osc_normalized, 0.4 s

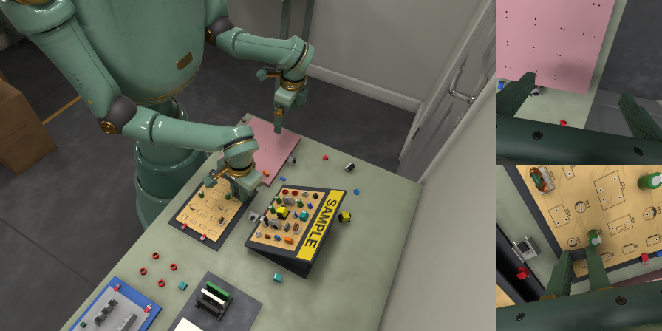R 386 -133 826, 0 0 -100, -99 17 0, 19. L 389 135 897, 0 0 -100, 0 100 0, 110. Base. Camera 650 -555 1585, -30 54 -79, 86 51 1

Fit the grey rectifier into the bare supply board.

[0.003, 0.000, 0.000, 0.000, 0.000, 0.000, 0.73, 0.000, 0.000, 0.000, 0.000, 0.000, 0.000, -1.00, 0.000, 0.000, 0.000]
